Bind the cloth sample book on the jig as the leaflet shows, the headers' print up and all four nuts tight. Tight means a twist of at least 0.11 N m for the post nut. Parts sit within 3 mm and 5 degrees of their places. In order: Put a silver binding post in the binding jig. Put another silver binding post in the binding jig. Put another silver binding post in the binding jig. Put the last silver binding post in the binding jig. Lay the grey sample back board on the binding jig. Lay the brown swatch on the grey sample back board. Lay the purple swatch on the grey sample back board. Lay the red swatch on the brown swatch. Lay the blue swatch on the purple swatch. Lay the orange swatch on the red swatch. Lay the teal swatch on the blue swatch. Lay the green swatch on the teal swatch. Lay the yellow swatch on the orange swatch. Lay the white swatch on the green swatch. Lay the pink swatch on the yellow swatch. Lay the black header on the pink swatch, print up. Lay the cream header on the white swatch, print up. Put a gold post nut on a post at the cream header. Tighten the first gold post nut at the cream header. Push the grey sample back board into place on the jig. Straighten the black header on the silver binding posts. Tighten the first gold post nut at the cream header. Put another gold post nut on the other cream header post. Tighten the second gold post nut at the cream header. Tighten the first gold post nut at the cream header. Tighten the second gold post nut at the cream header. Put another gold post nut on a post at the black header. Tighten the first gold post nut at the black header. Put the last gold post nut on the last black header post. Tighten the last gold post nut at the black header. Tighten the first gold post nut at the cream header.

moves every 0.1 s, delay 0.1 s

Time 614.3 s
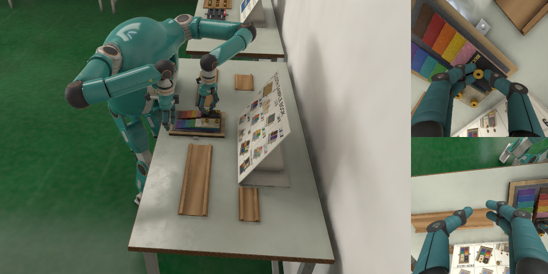C540 R462705513501600500511500599023t500479645i512519646m488520647e390661494 L501727568500600500584500555012t500515645i512486646m488486646e544661628

L500500500500502500500
L500500500500511500500e500496500
L500500500500522500500i500503499
L500500499500535500500
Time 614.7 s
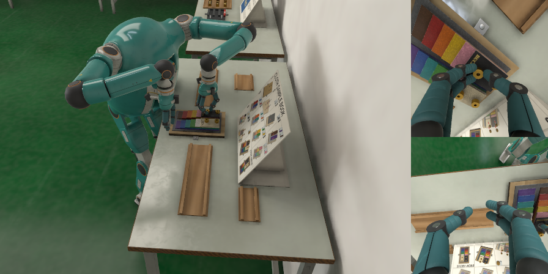C540 R462705513501600500511500599023t500479645i512519646m488520647e390661494 L501727568500600500587500549010t500514645i512487645m488487647e544661628

L500499499500545500500t500493497
L500500499500549500500i500504499m500506498
L500500499500550500500t500492497
L500499499500551500500t500491496i500505498m500507497
